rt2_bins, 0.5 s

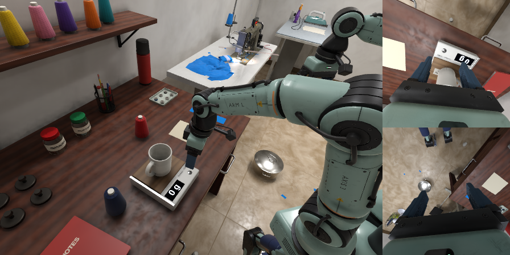R 295 40 327, 0 0 -100, 0 100 0, 94. L 225 440 153, 4 5 -100, -83 56 -1, 68. Camera -158 594 662, 69 -24 -68, -24 -97 9

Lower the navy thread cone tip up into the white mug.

0 128 128 128 128 128 128 0 108 182 154 138 121 132 71
